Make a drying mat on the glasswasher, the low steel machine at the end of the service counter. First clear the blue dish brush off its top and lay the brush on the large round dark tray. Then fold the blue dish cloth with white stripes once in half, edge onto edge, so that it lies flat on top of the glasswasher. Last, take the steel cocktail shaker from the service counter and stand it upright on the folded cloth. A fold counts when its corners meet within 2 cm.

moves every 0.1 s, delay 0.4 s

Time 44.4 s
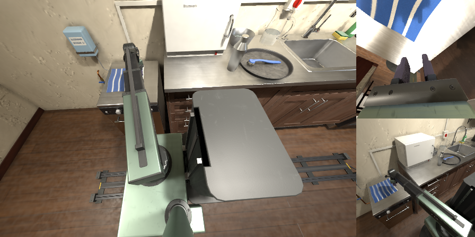C559 R427646431500600500559500581030e434599407

R500528500e500522500
R500526500e500521500
R500523500e500521500
R500517500e500517500
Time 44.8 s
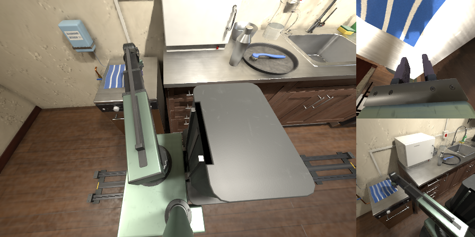C559 R427646431500600500559500581030e434599407

R500509500e500509500
hold
hold
hold
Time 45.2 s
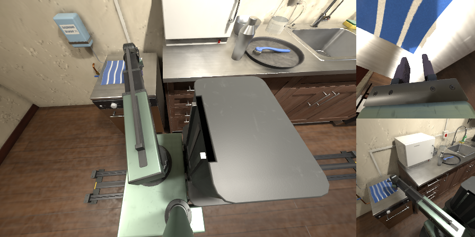C559 R427646431500600500559500581030e434597407

R502500500
R504500500499501500500
hold
hold
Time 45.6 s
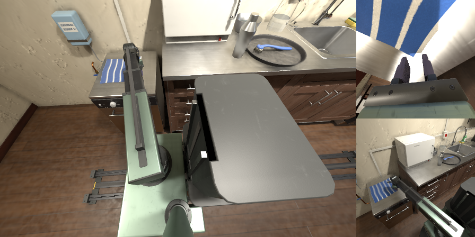C559 R427646431500600500559500581030e434597407

hold
R500503500
R500508500e501508499
R500513500e501513499
R500513500e501513500
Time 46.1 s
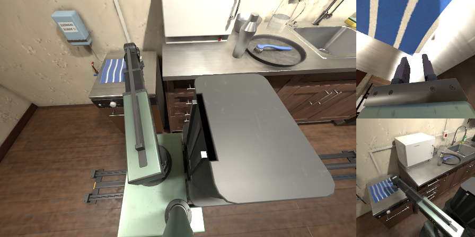C559 R428646431500600499559500581030e435597407

R500508500e501508500
hold
hold
hold
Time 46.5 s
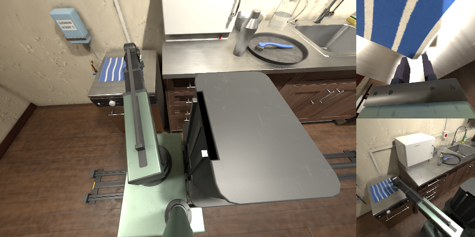C559 R428646431500600499559500581030e435597407

hold
R500502500
R500503500
R500503500
R500502500
R500500500
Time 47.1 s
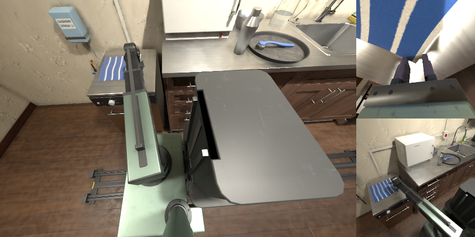C559 R428646431500600499559500581030e435597407

hold
hold
hold
hold
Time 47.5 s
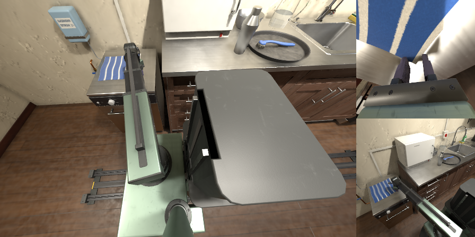C559 R428646431500600500559500581030e435597407

R500500500500500500490
R500500500500500500490
R500500500500500500490
hold
R500500500500500499490
R500500500500500499490
R500500500499500500495
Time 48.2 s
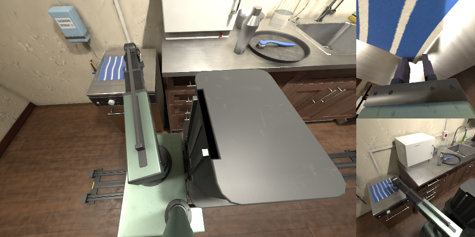C559 R428646431500600500559500581030e435597407

R500500500499500500495
R500500500500500500495
hold
hold
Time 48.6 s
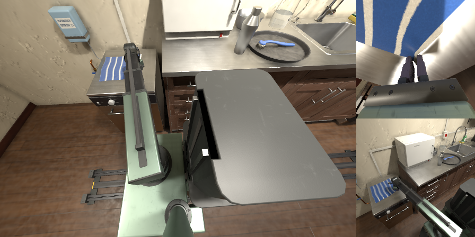C559 R428646431500600500559500581010e435597407

hold
hold
hold
hold
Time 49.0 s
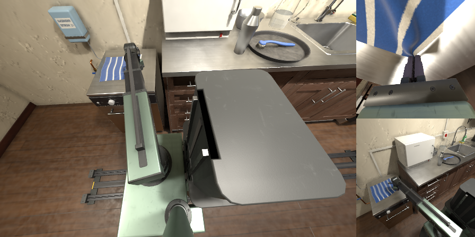C559 R428646431500600500559500581002e435597407

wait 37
R500498501
R500492501e500492501
R500486500e500486500
R500485499e500485500
R500490500e500490500
hold
hold
R497501502
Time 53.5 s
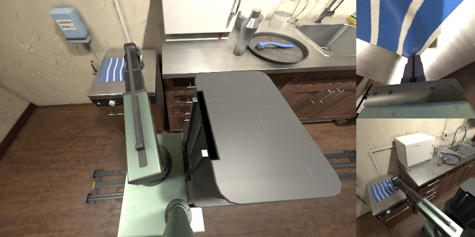C559 R428646431500600499559500581002e435597407

R478500512
R459500524500498500500
R454500534500486500500
R456500537500473500500
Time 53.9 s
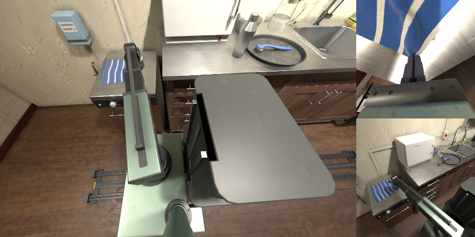C559 R428646431500600499559500581002e435597407

R454500536500464500500
R451500530500459500500
R448500514500457501500
R445500498501457501500
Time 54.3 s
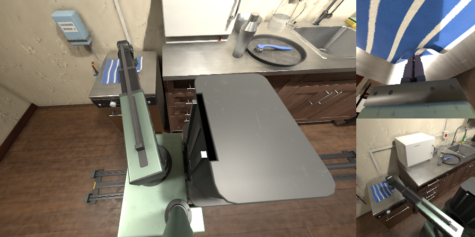C559 R414646441500600499552500586002e422597417

R447500482501458501500
R452500471500458500500
R462500460500457500500
R471500456500459501500
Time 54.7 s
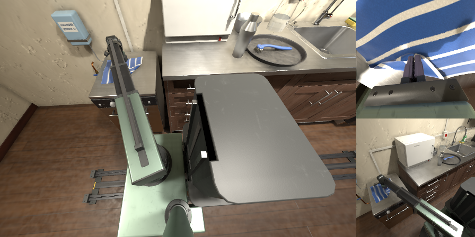C559 R389646452501600499486501599002e397597429

R484500470500475501500
R495500490500492500500
hold
hold
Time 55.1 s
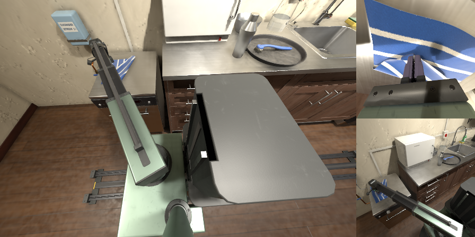C559 R371646441501600500435501576002e384597419

hold
hold
hold
hold
R500495500e501495500
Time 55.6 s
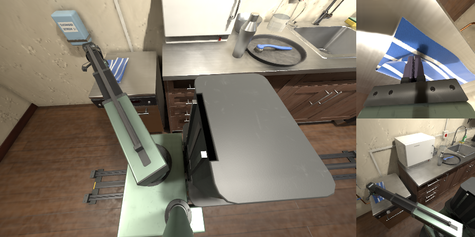C559 R367646433501600500419500559002e381597412

R500487500e501487500
R500479500e501481500
R500476500e501478500
R500477500e501478500
R500482500e501482500
R500491500e501491500
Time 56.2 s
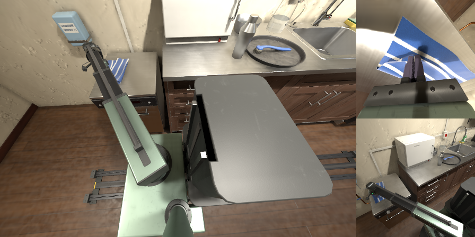C559 R367646433501600500419500559002e381597412

R500498500
hold
hold
hold
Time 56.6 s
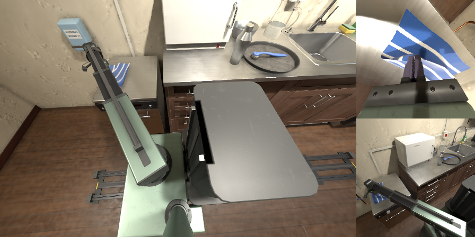C559 R367646433501600500419500559002e381597412

R484500487
R470500477
R477500482
hold
hold
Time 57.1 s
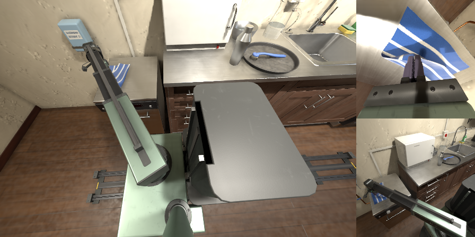C559 R367646433501600500419500559002e381597412

R500500500
hold
hold
hold
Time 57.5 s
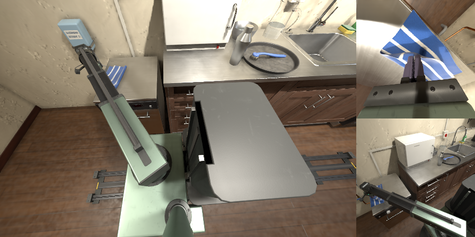C559 R359646426501600500419501559002e373597406

R503500487
R505500476
R504499481
hold
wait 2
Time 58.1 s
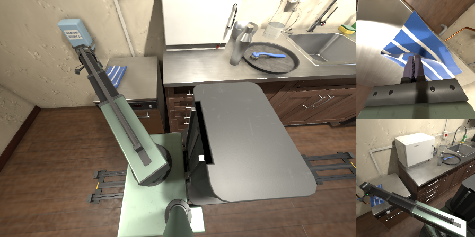C559 R359646424501600500419501559002e374597404

hold
hold
R498500495
R497500491
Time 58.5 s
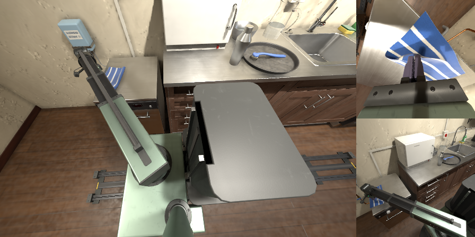C559 R360646419501600500419500559002e375597399

R498500493
hold
hold
hold
hold
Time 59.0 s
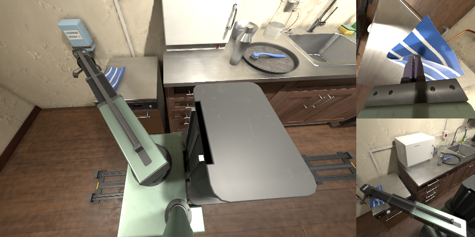C559 R359646417501600500419500559002e375597398

R500501500
R500505500e500505500
R500513500e500513500
R500521500e500519500
R500524500e500522500
R500522500e500522500
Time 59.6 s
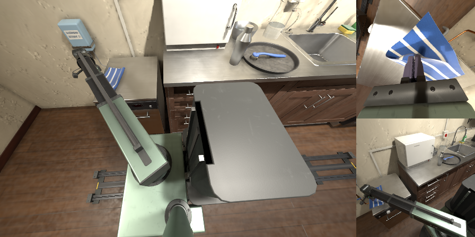C559 R359646417501600500419500559002e375597397

R500517500e500517500
hold
hold
hold
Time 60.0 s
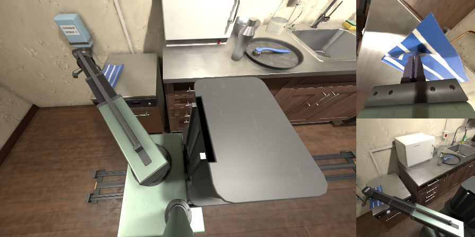C559 R359646417501600500419500559002e375596397

hold
hold
R500502500
R500507500e500507500
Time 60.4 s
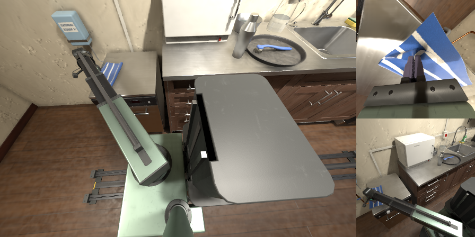C559 R359646417501600500419500559002e375597397

R500512500e500512500
R500511500e500511500
hold
R500501500
hold
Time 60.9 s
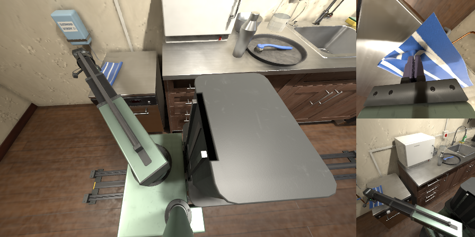C559 R359646417501600500419500559002e375597397

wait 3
R500501500
R500502500
R500503500
R500504500
R500504500
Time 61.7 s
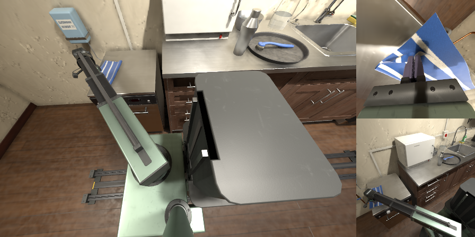C559 R359646417501600500419500559002e375597397

R500503500
R500502500
R500500500
hold
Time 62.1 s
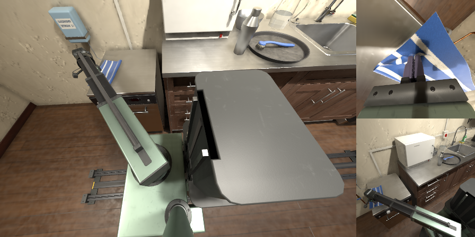C559 R359646417501600500419500559002e375597397

hold
hold
hold
R507500501500498500500
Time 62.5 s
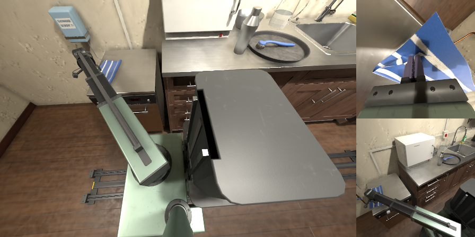C559 R359646417501600500419500559002e375597397

R514500501500495500500
R520500501500493500500
R523500502500493499500
R525500502500493499500
R524500502500493500500
